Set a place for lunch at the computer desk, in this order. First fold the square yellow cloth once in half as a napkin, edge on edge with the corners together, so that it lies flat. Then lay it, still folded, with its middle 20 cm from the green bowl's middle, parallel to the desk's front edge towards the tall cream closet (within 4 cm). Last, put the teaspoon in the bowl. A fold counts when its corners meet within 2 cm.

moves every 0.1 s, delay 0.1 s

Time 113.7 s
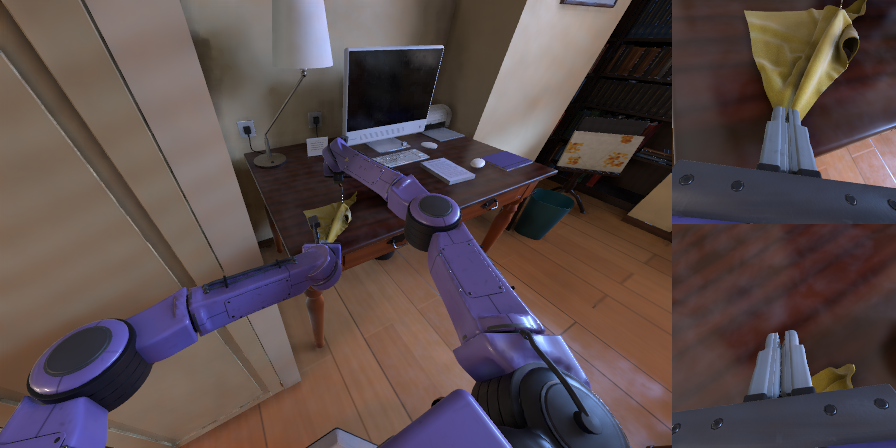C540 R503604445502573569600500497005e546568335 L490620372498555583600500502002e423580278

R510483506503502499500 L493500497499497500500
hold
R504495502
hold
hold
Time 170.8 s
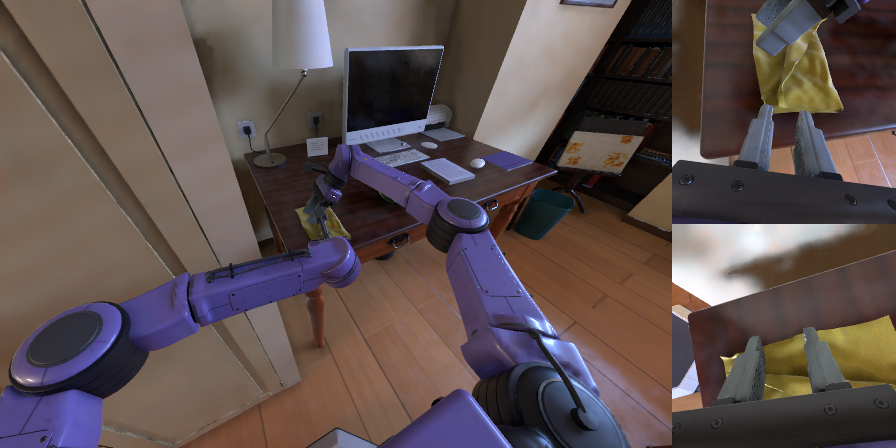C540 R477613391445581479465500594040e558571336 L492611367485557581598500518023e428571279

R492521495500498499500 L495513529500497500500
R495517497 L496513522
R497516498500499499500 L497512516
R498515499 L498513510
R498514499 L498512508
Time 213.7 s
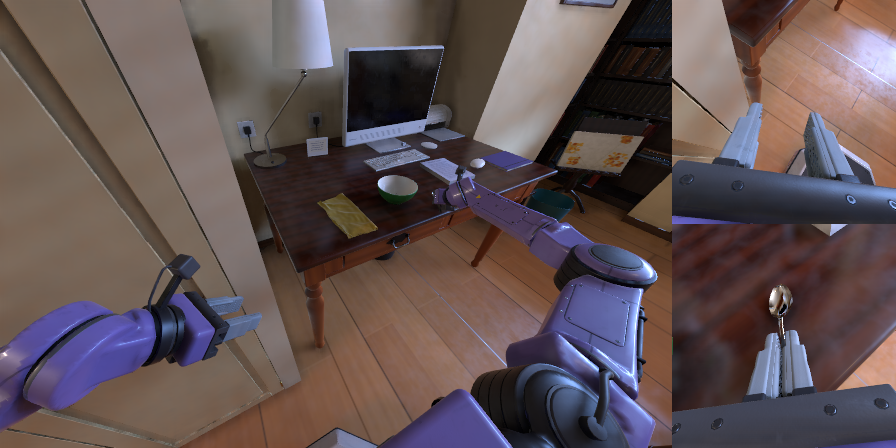C540 R599622433510564576599500487006e609575309 L459597306543571557580500439044e372573223

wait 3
R500488500
R499475500
R496457500
R491446499
R482440499
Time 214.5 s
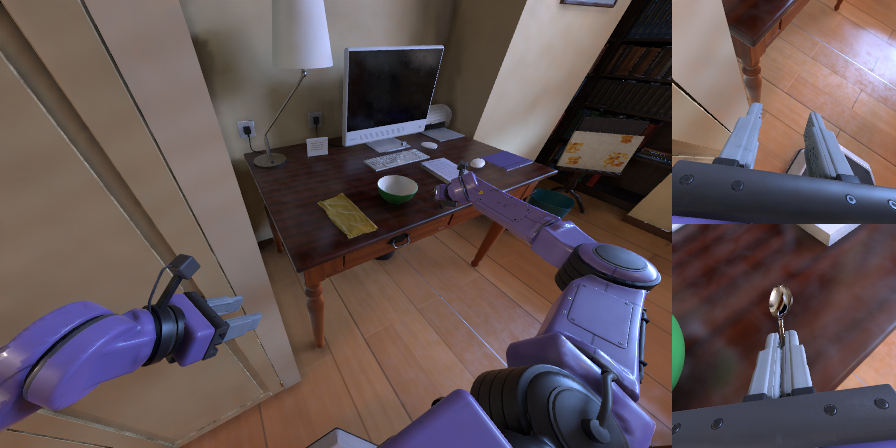C540 R599616433510564576599500487005e610574309 L459597305543571557580500439044e372573222

R472442499e495493507
R463452499496500500500
R456464499492500501500
R453477499486500502500
R452487499481501503500
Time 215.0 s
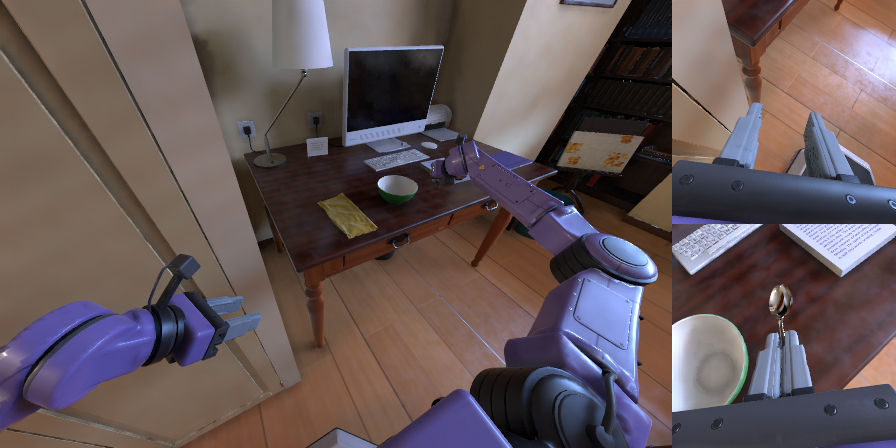C540 R588596432510567574599500487005e607571312 L459597306543571557580500439044e372573223

R450493498478500503500
R449496498476500503500
R449497498476500503500
R451497498478500503500
R459498498482500502500
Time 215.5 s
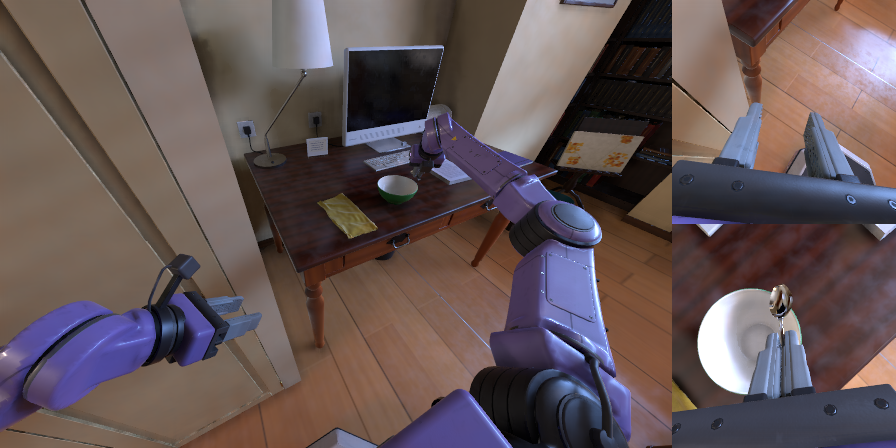C540 R567592432507587549599500487005e585561327 L459596306543571557580501439044e372573223

R468498498486500502500
R481499498
R490499499
hold
hold
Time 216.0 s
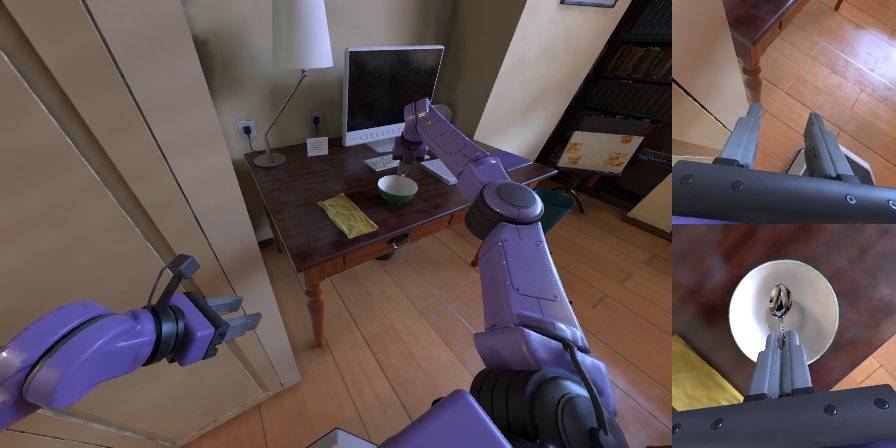C540 R558592431505593536599500487005e572558331 L459597305543571557580500439044e372573223

hold
hold
R501509500
R501519500
R501529500
R501534501
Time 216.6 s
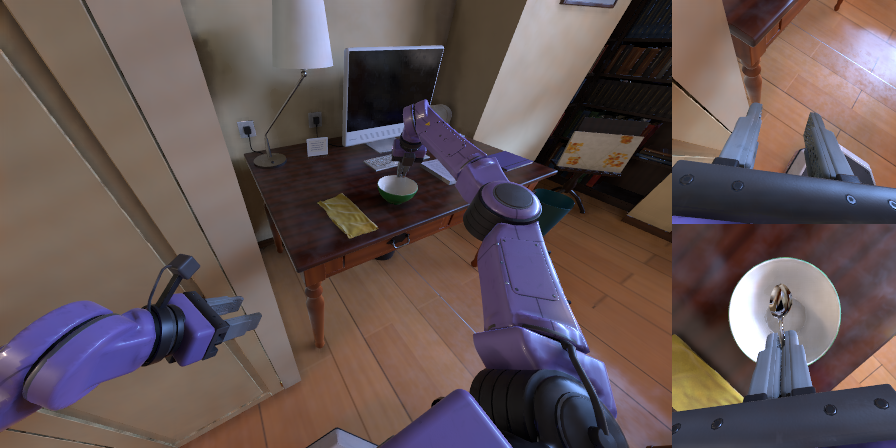C540 R557594431505593536599500487005e573559332 L459596306543570557580500439044e372573223

R501532501
R500527500
R500522500
R500518500
R500516500
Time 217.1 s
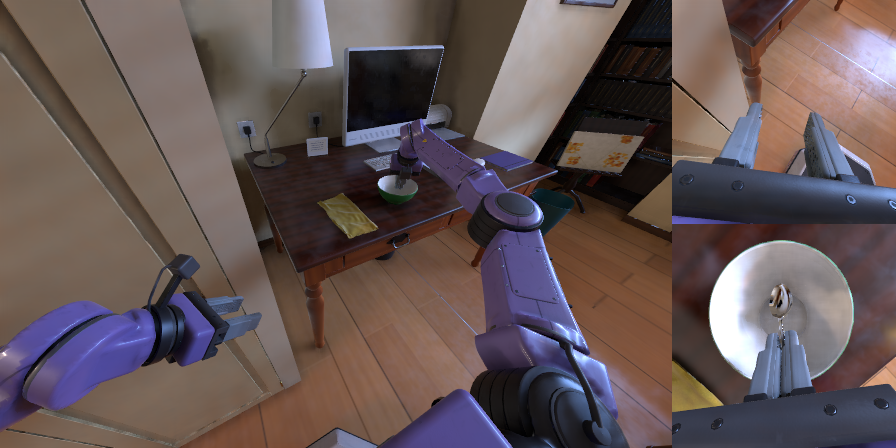C540 R558605432505593536599500487005e576564331 L459597305543571557580500439044e372573223

R500515500
R500511500
R500506500500500500515
hold
hold
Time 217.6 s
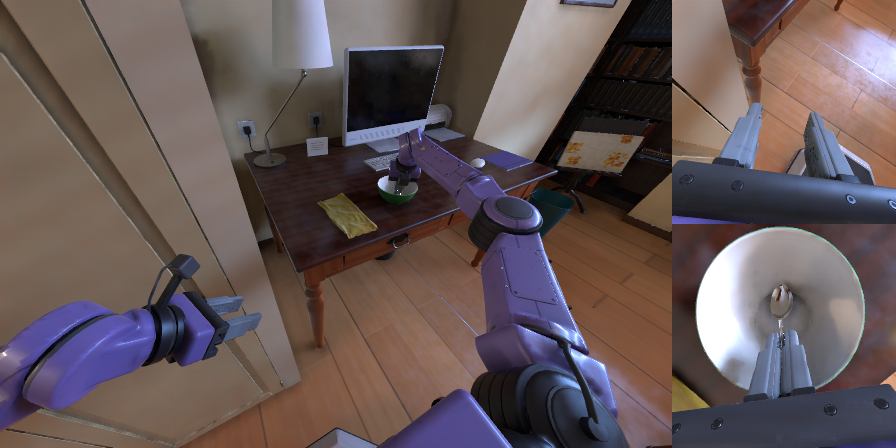C540 R558611432505593536599500487013e577566331 L459596306543571557580500439044e372573223

hold
hold
hold
R500488499
R500477499
R500464499
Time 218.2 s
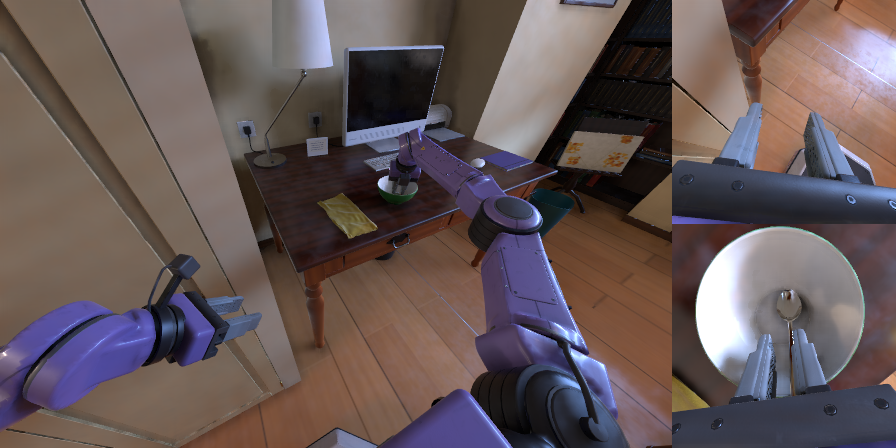C540 R558608432505593536599500487020e577565331 L459597305543571557580500439044e372573222

R500457498501500500507
R500456493504499499500
R500457486508498499520
R501460476513496499500
R501462468518495499512
